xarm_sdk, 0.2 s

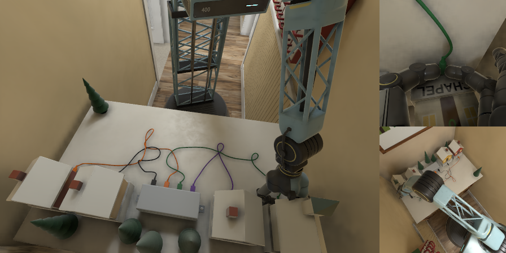R 896 23 22, 37 6 -93, 36 91 21, 6, tips 0 -16 158, 30 95 176, 0 13 160, -30 94 176. Base. Camera 923 -321 676, -52 15 -84, 24 97 2
arm.set_servo_cartesian([896.1, 22.8, 22.0, 167.4, 18.5, 154.6])
arm.set_gripper_position(32)
arm.move_thumb(0.0, -15.7, 158.3)
arm.move_index(30.3, 95.2, 176.3)
arm.move_middle(0.0, 13.4, 160.2)
arm.move_ring(-30.3, 94.3, 176.4)
base.move(0.0, 0.0, 0.0)

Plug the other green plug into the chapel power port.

arm.set_servo_cartesian([886.5, 26.8, 19.6, 164.2, 16.1, 155.0])
arm.set_gripper_position(59)
arm.move_thumb(0.0, -18.8, 158.3)
arm.move_index(30.3, 94.8, 176.4)
arm.move_middle(0.0, 16.5, 160.2)
